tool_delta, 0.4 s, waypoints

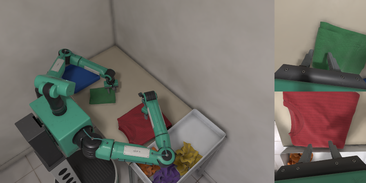R 78 1333 833, 1 100 0, 65 -1 76, 50. L -213 1497 1166, 0 100 0, -99 0 -17, 44. Base. Camera 1543, 0 79 61, 100 0 0

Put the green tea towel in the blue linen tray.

R500500500 L500493531492500500500 B500500500
